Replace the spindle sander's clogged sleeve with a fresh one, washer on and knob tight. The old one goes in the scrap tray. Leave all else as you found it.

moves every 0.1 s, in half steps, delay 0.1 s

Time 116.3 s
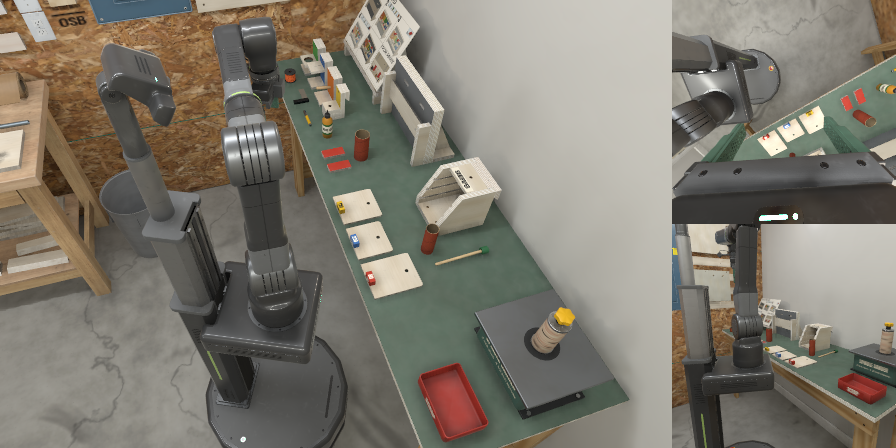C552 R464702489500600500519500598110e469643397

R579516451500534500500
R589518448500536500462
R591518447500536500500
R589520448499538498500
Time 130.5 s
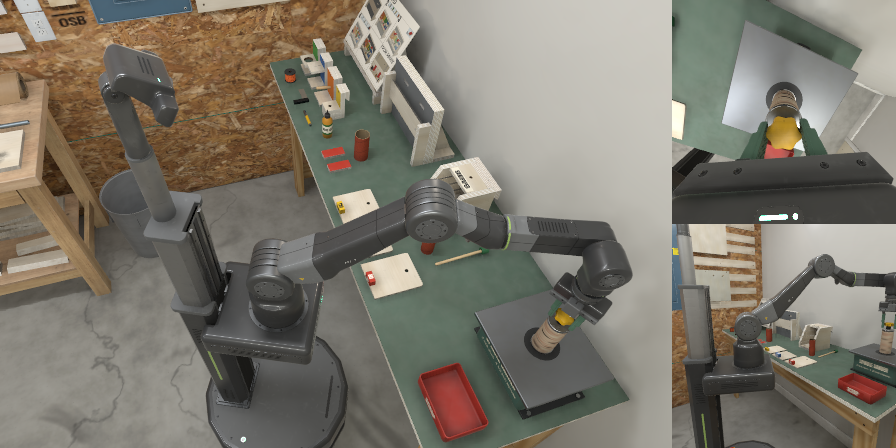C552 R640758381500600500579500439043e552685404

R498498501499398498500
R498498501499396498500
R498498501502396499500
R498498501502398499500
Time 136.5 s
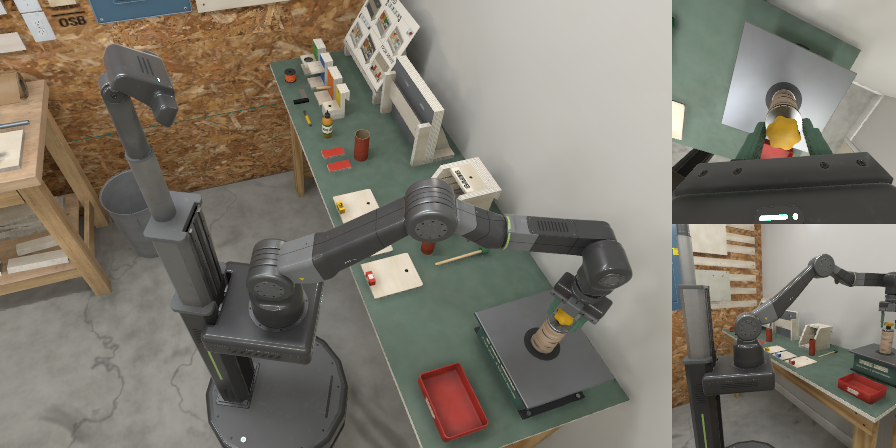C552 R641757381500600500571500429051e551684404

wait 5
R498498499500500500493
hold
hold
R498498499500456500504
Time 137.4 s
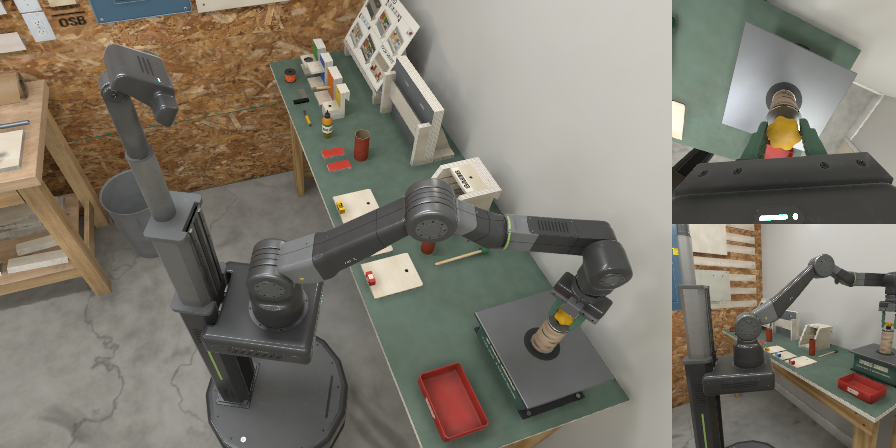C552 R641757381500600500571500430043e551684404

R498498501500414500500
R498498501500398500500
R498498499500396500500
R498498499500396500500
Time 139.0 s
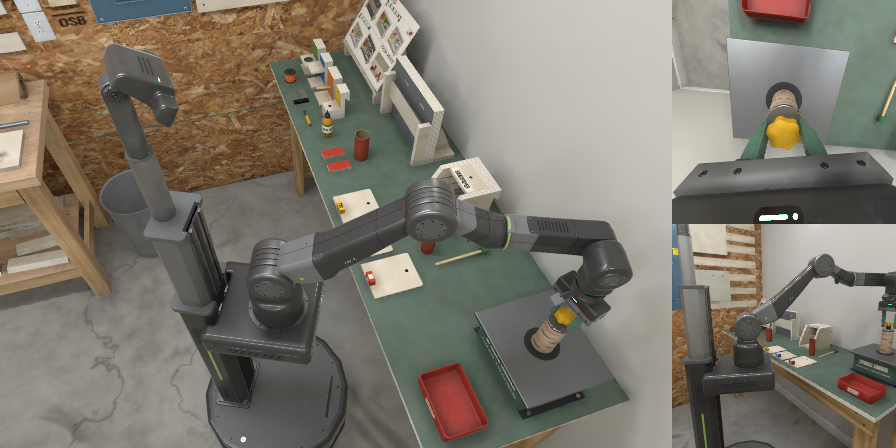C552 R641757381500600500444500583043e551684403

R498498499500396500500
R498498499500396500500
R498498499500398500500
R498498499500398500500
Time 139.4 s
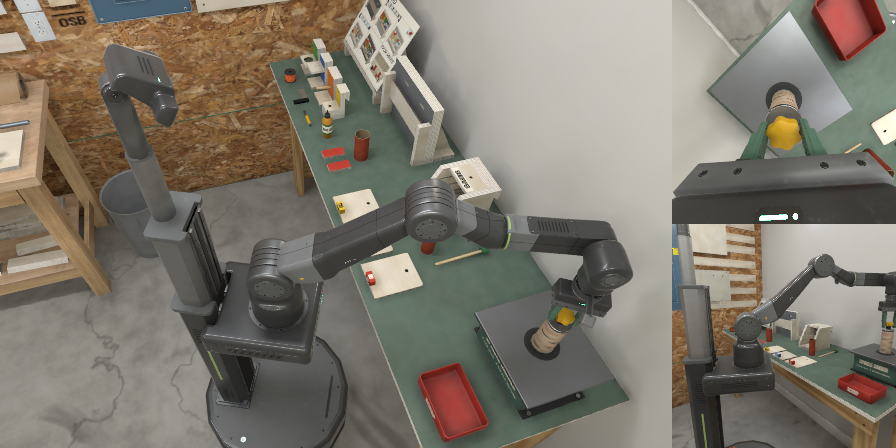C552 R641757381500600500402500519043e551684403

R498498499500396500500
R498498499500396500500
R498498499500396500500
R498498499500396500500
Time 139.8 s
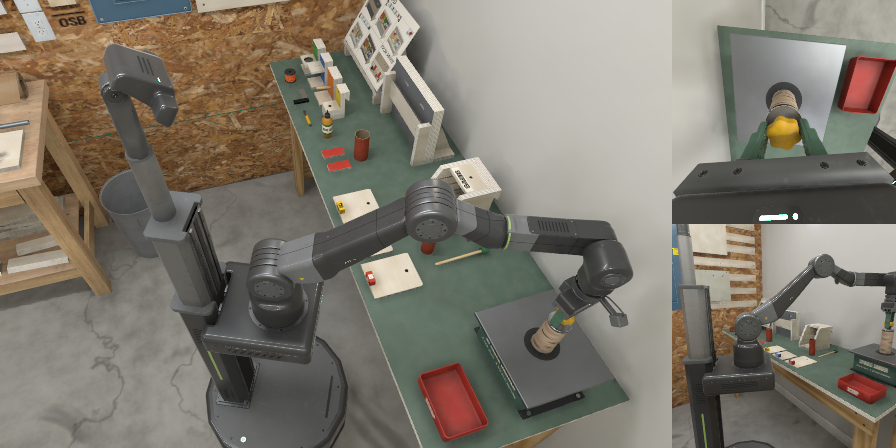C552 R641757381500600500417500445043e552685403

R498498499500404500514
R498498499500440500508
hold
hold
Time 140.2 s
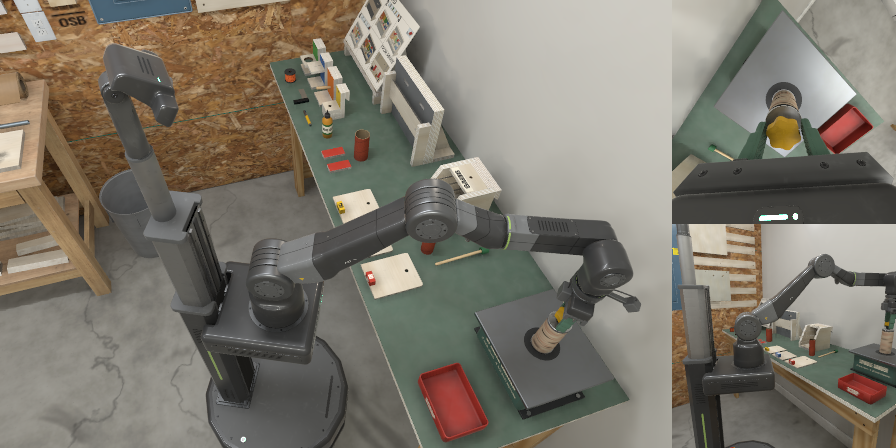C552 R641757381500600500459500409056e552685403

R498498501500500500500
hold
R496498501500506500500
R496498501500544500500
R498498501499582498500
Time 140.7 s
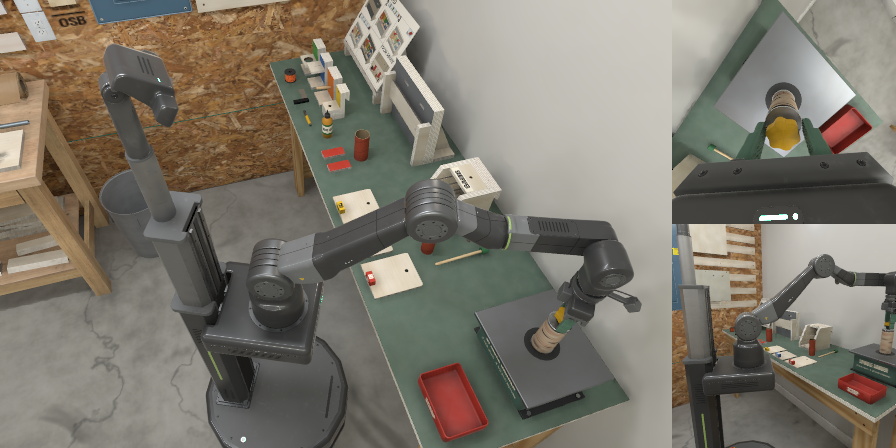C552 R641757381500600500457500410051e552685403

R498500501499600498500
R498498501500604500500
R498498501500604500500
R498500501500602500500
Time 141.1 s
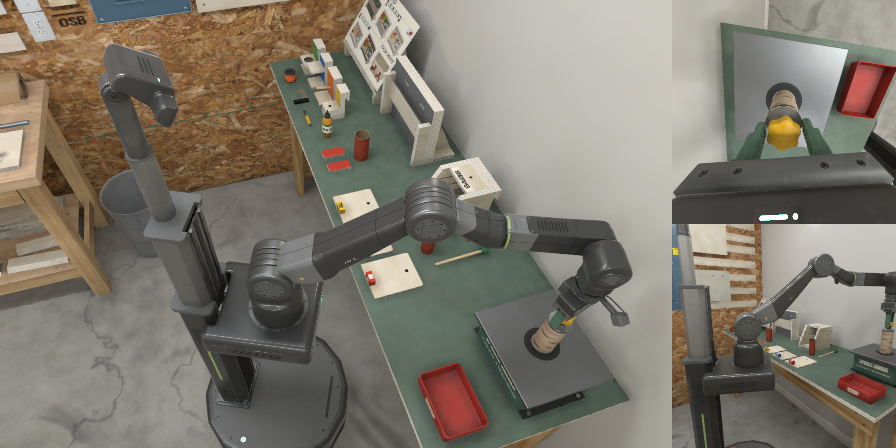C552 R641757381500600500409500457051e551684404

R496498501500602500500
R498498501500604500500
R498498501500604500500
R498498499500604500500
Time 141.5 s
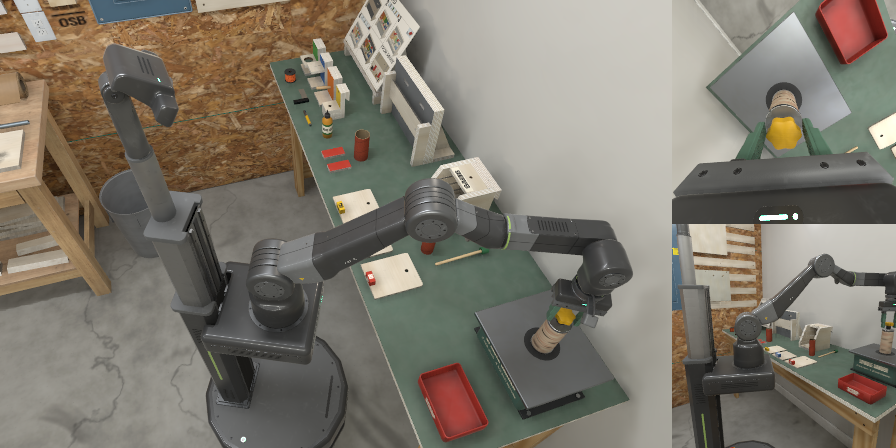C552 R641757381500600500406500533051e551684404

R498498499500604500500
R498498501500602500500
R498498501500602500500
R496498501500604500500
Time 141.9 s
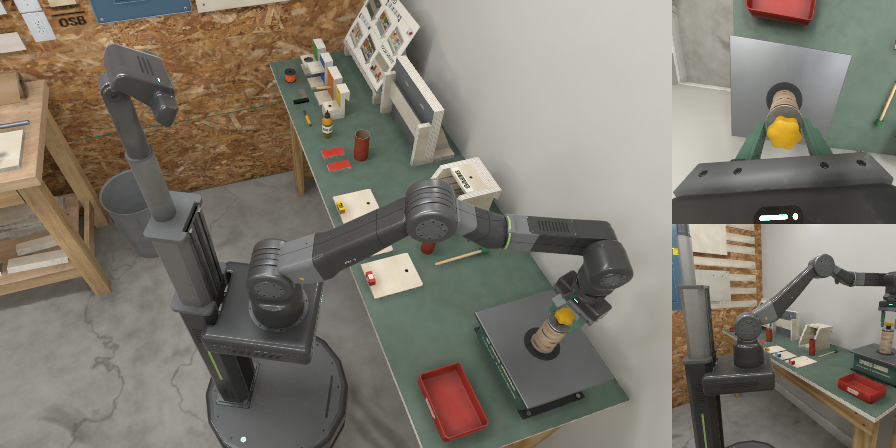C552 R641757381500600500456500590051e552685404

R496498499500604500500
R498498501500602500500
R498498501500602500500
R498500501500604500500
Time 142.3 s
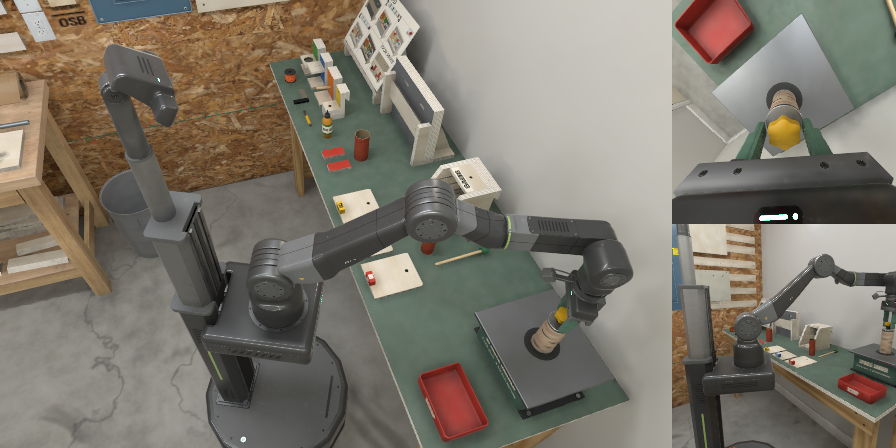C552 R641757381500600500532500595051e552685404

R498500501499604498500
R498498499499604498500
R496496501500602500500
R498498501500602500500
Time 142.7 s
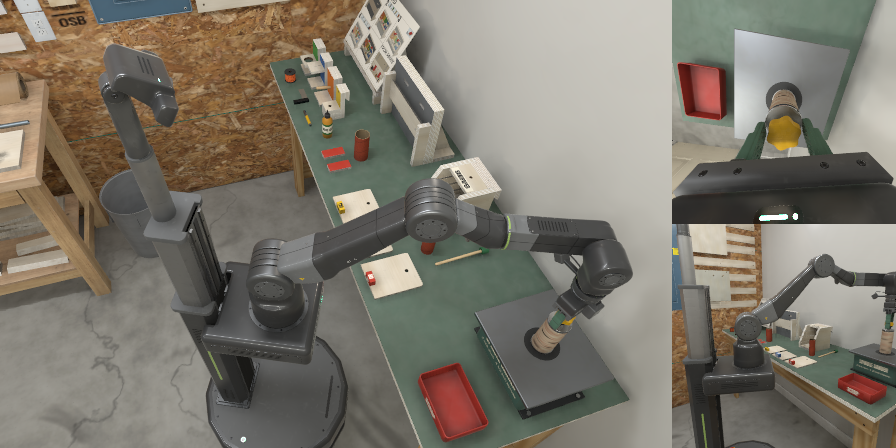C552 R641757381500600500590500544051e551684404

R498500501500604500500
R498498499500604500500
R498498499500604500500
R498498501499596498500
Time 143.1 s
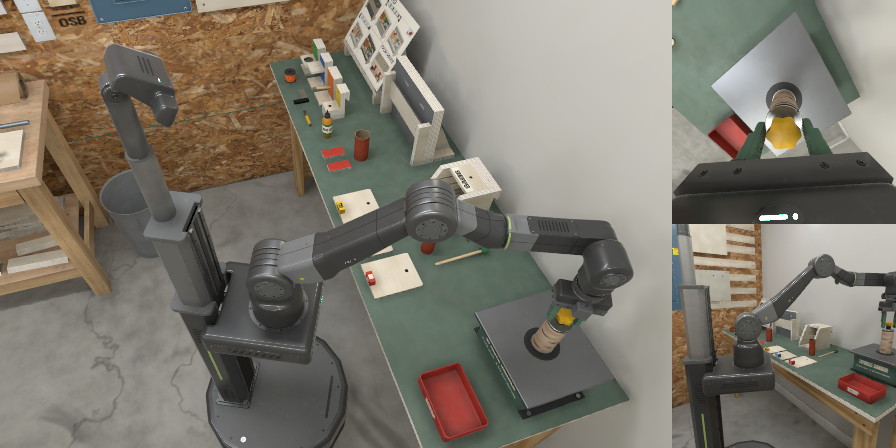C552 R641757381499600500591500459051e552685403

R496498501499560498500
R496498501
hold
R500500500500500500487
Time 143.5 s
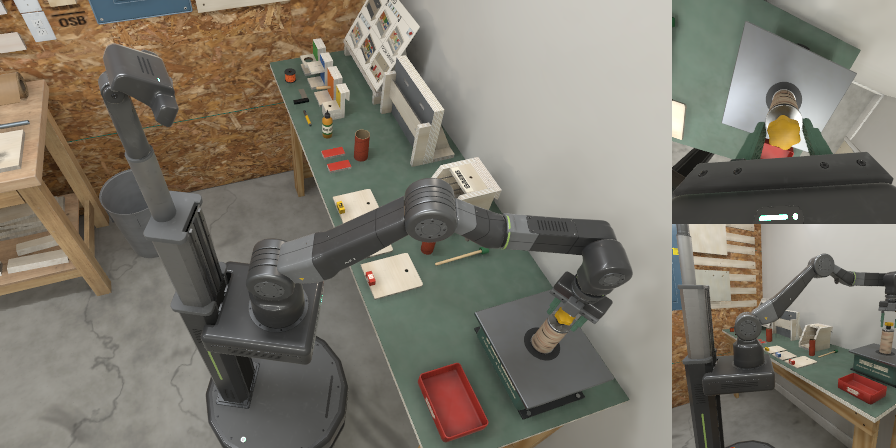C552 R640757381500600500571500429051e551684404

hold
hold
hold
hold
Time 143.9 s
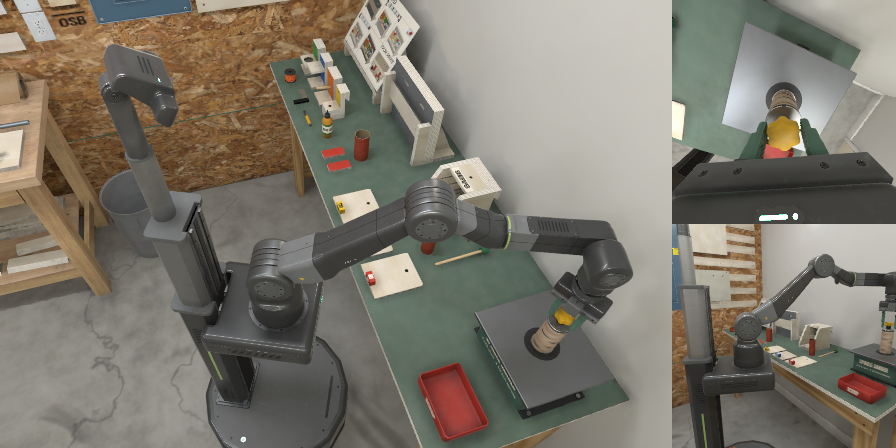C552 R641757381500600500571500429043e552684404

hold
R498498499500500500492
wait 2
R498496499500456500500
R498496499500412500500
R498496499500398500500
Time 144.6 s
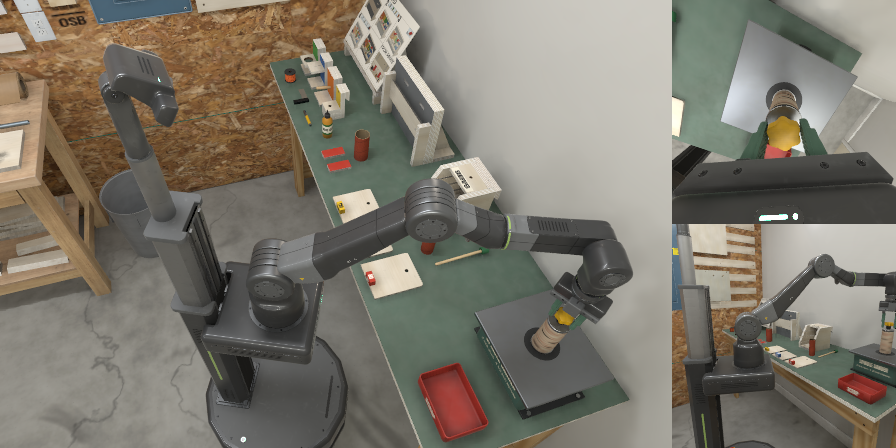C552 R641757381500600500579500439043e552684404

R498496499500396500500
R498496499500396500500
R498496499500396500500
R498496499500396500500
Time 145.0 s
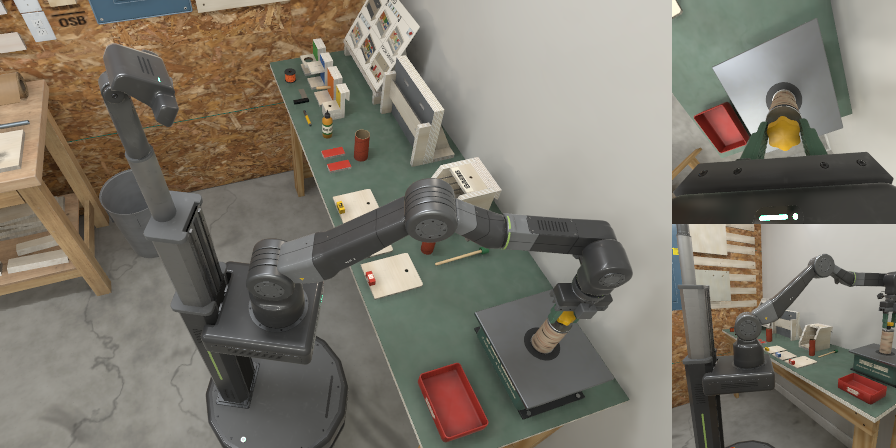C552 R641757381500600500598500521043e551684404

R498496499500396500500
R498496499500396500500
R498496499500396500500
R498496499500398500500
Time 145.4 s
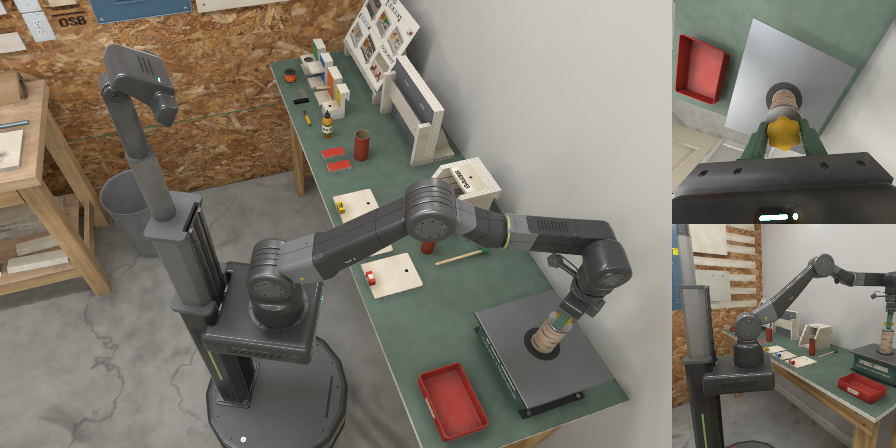C552 R640757381500600500562500578043e551684404

R498496499500398500500
R498496499500396500500
R498496499500396500500
R498496501500396500500
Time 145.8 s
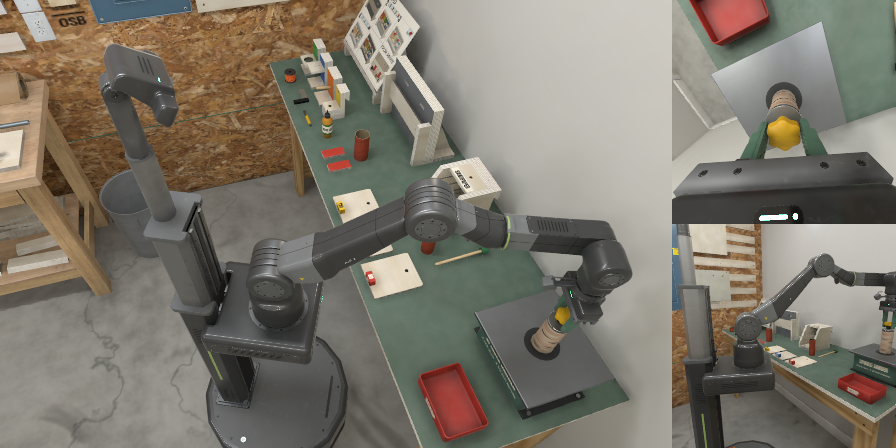C552 R640757381500600500489500599043e551684404

R498496501500396500500
R498496501500396500500
R498496501500398500500
R498496501500398500500
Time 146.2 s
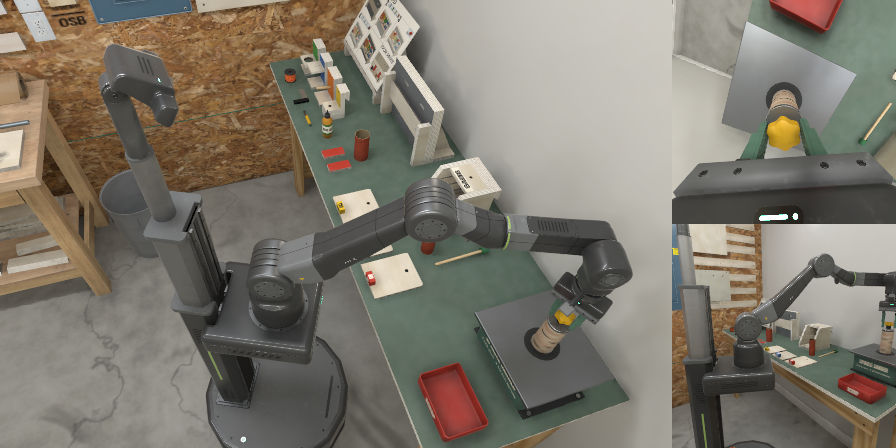C552 R641757381500600500417500555043e551684404

R498496501500396500500
R498496501500396500500
R498496501500396500500
R498496501500396500500
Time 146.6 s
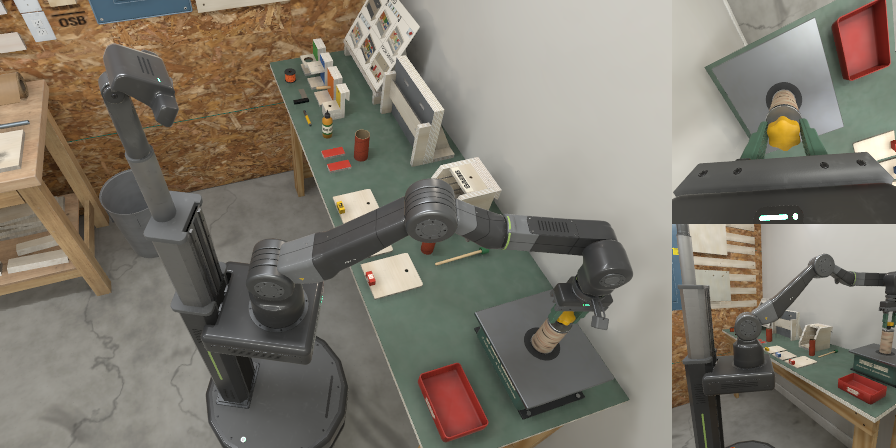C552 R641757381500600500400500490043e551684403

R498496501500396500500
R498496501500396500500
R498496499500404500515
R498496499500440500508
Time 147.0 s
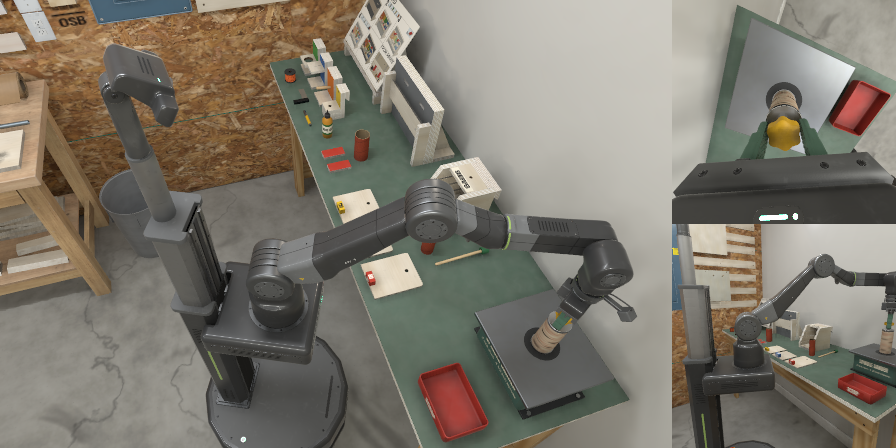C552 R641757381500600500436500423043e552684404

hold
hold
R496498501500500500500
R496500501
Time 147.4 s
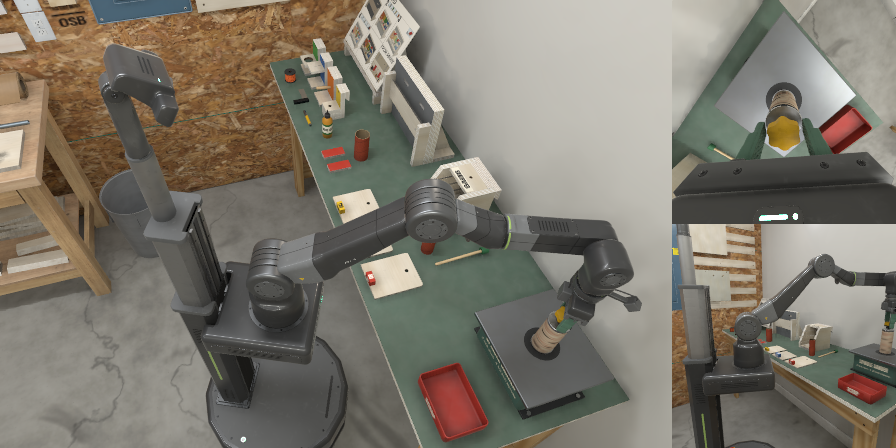C552 R641756381500600500459500409051e551684403

R498498501500508500500
R498498501500544500500
R498500501500582500500
R498500501500600500500
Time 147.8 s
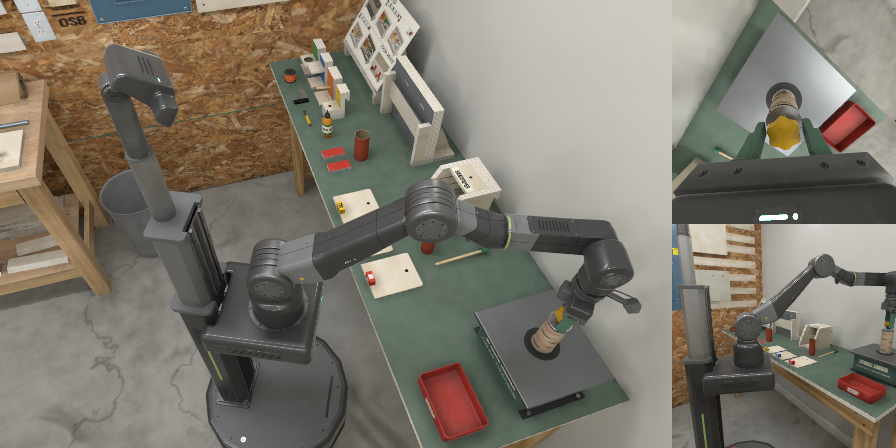C552 R641757381500600500447500415051e551684403

R498498499500602500500
R496498499500602500500
R496498501500604500500
R498498501500604500500
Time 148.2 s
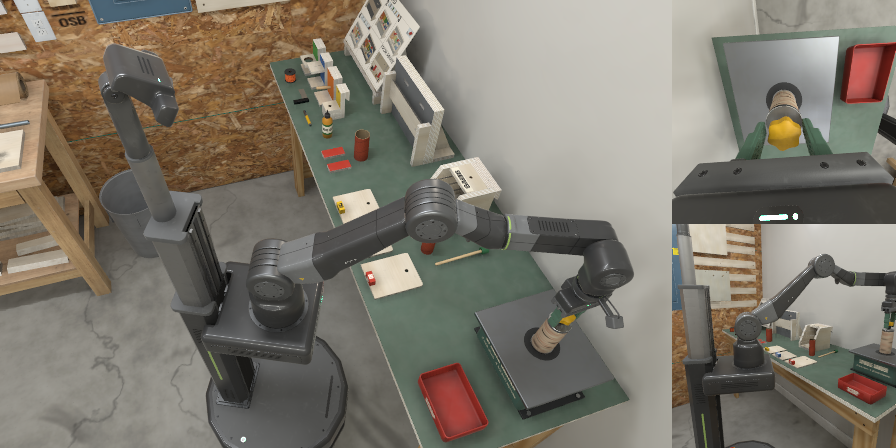C552 R640757381500600500401500485051e551684403

R498498501500604500500
R498498501500604500500
R498498501500602500500
R498498501500602500500
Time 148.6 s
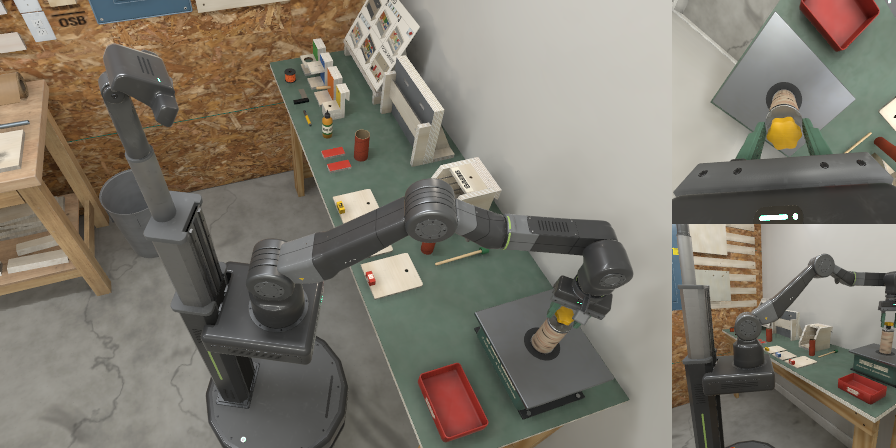C552 R641757381500600500414500551051e551684403

R498500499500604500500
R498498499500604500500
R498498501500602500500
R496498501500602500500
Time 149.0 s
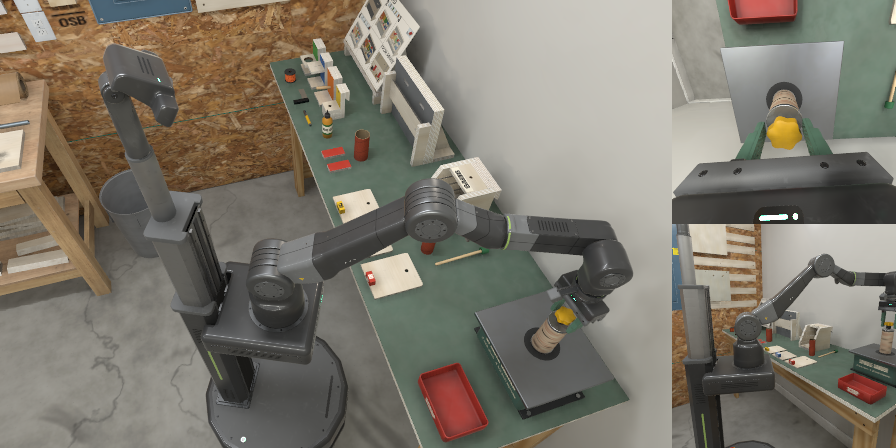C552 R641757381500600500484500599051e551684404

R496498501500604500500
R498498501500604500500
R498498501500604500500
R498500501500602500500
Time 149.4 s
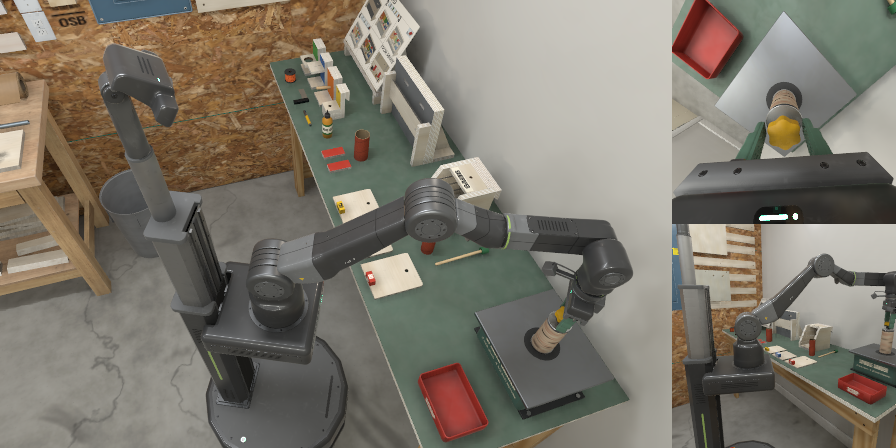C552 R641757381500600500558500581051e551684404

R498498499500602500500
R498498499500604500500
R498498501500604500500
R496498501499604498500
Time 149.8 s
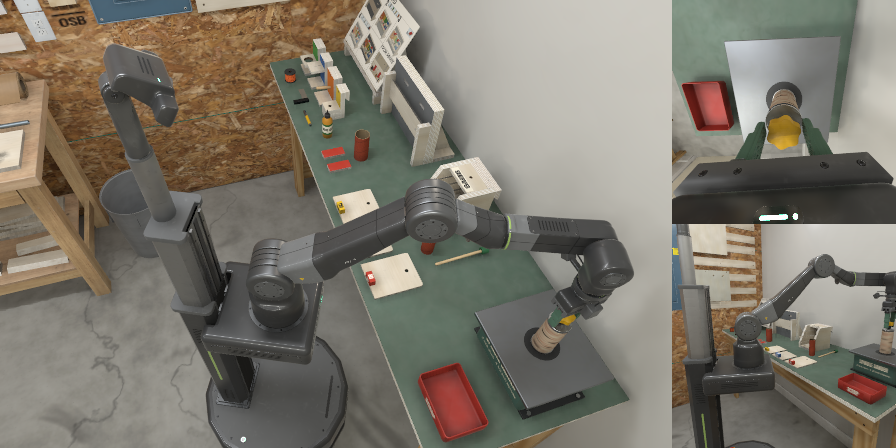C552 R641757381500600500596500526051e552685404

R496498501499602498500
R498498501500602500500
R500500500502596499500
R498500499500560500500
